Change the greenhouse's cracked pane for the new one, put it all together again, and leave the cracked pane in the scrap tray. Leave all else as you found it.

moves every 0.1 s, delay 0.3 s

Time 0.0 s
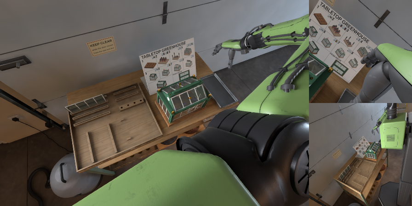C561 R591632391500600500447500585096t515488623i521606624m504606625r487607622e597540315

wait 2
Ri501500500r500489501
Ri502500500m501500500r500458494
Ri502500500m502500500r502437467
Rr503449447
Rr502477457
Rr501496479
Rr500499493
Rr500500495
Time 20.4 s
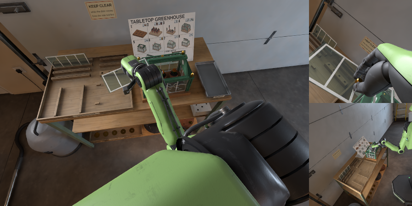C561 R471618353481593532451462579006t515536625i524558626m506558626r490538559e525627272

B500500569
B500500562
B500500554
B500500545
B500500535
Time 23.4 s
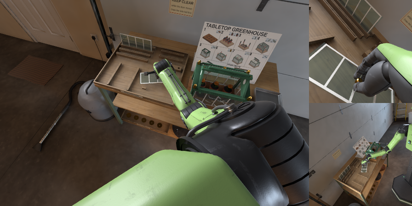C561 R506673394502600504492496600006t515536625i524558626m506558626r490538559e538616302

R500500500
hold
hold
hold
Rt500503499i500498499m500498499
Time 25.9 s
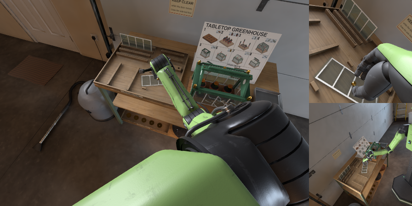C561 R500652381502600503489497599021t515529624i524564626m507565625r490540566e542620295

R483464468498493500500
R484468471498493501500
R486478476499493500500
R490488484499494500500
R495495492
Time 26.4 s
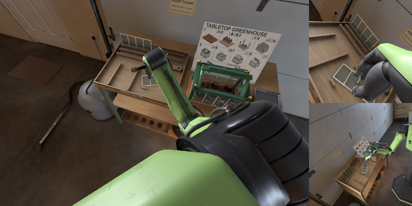C561 R491630363500600501478499598021t515529624i524564626m507565625r490540566e535622291

hold
hold
hold
R499500500
hold
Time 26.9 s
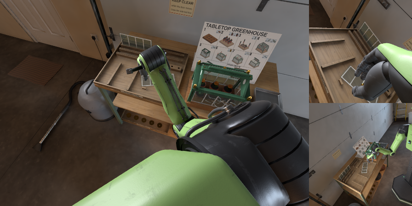C561 R488626357500600500472500596021t515529624i524564626m507565625r490540566e532623290

R499499500
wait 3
B500500497
B500500486
B500500470
R501500500 B500500454
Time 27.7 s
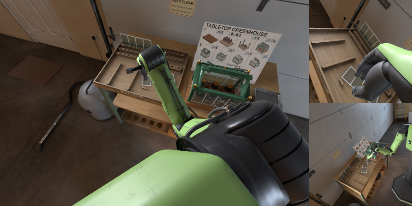C561 R488625357500600500472500596021t515529624i524564626m507565625r490540566e532622290

B500500442
R501500500 B500500434
B500500429
B500500427
B500500430
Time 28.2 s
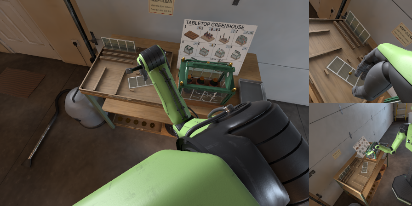C561 R488625357500600500472500596021t515529624i524564626m507565625r490540566e532622290

B500500437
R500500500 B500500446
B500500459
B500500475
R499500500 B500500490
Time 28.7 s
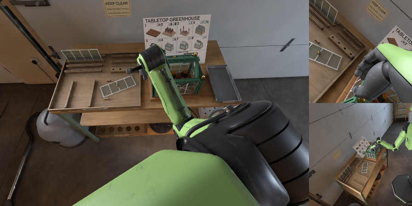C561 R488625357500600500472500596021t515529624i524564626m507565625r490540566e532622290

hold
R499500500
hold
hold
R500501500
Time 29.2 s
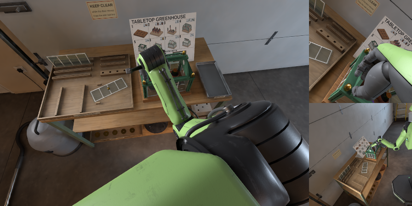C561 R488625357500600500472500596021t515529624i524564626m507565625r490540566e532623290

R499510500500499500500
R498517499500498500500
R498514499
hold
hold
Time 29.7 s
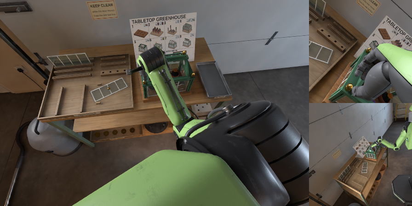C561 R488629357500600500471500596021t515529624i524564626m507565625r490540566e533623288

hold
hold
hold
R501500500
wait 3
R501507500
R501515500
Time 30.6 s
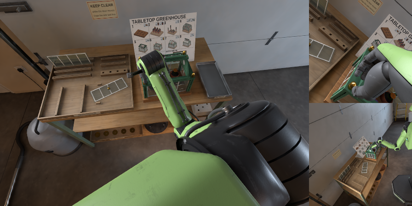C561 R488631357500600500470500596021t515529624i524564626m507565625r490540566e533624287

R500518500
R500516501500499500500
R500509500
R500503500
hold
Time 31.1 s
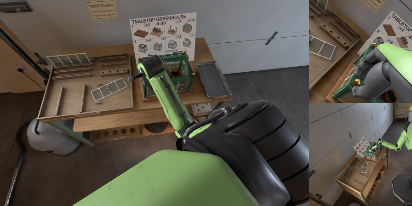C561 R488637357500600500470500595021t515529624i524564626m507565625r490540566e535625284

R500500500
Rt500504500i500494500m500495500
Rt500505500
Rt500505500i500493500m500494500
Rt500505500i500493499m500494500
Rt500503500i500498499m500494500
Rt500502499i499497499m499499499
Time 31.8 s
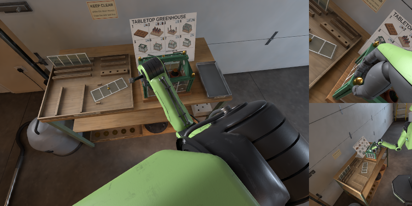C561 R488638357500600500470500595013t515532625i524560626m507561625r490540566e535625283

Rt501507498i499496499m499498499
Rt501509497i499494499m499497498r500500497
hold
Rr500500497
R500499500t501508498i498494498m500496498r500500497
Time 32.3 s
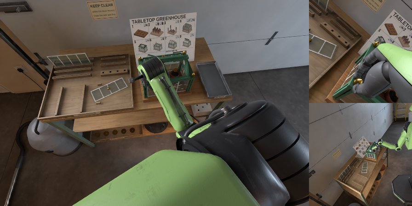C561 R488638357500600500470500595010t515533625i524558626m506558626r490540566e535625283

R500493500
R500486500500501500500t501509498r500500497
R500478500t501510497r500501497
R500475500500501500500
R500482500t501510497i499493498r500501498
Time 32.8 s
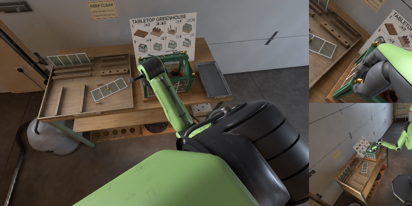C561 R488636357500600500470500595008t515534624i524557626m506558625r490540561e535624285

Rr500501498
Rt501510497
hold
R498502499i498493497r500501499
R490509498500496500500
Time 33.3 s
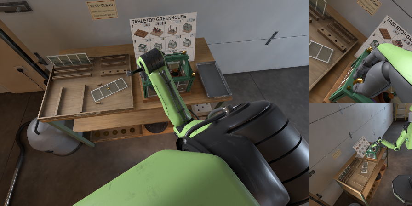C561 R488628357500600500471500596007t515534624i524556626m506557625r490541557e533623288

R482518496500491500500
R475529494500488500500
R472536493500487500500
R472540493500488500500
R472540493500489500500t502511497
